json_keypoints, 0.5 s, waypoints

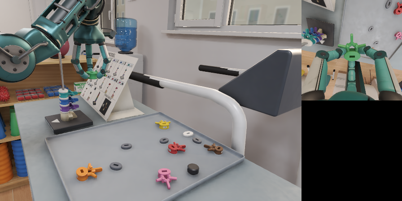R 494 204 1101, 1 0 -100, -26 -97 0, 32, tips 0 -25 152, 23 13 153, -18 10 152. Base. Camera 272 -439 1231, 55 77 -31, 82 -57 4
{"arm": {"points": [493.0, 203.7, 1220.5, 500.6, 228.4, 1100.5, 487.3, 178.7, 1100.5], "thumb": [0.0, -24.8, 152.5], "index": [22.9, 13.2, 152.8], "middle": [-18.1, 10.4, 152.0]}, "base": [0.0, 0.0, 0.000]}

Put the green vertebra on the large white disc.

{"arm": {"points": [454.7, 347.5, 1321.7, 463.5, 364.3, 1201.8, 447.3, 331.5, 1201.6], "thumb": [0.0, -19.0, 150.2], "index": [14.9, 7.8, 149.4], "middle": [-13.0, 7.2, 149.7]}, "base": [0.0, 0.0, 0.001]}
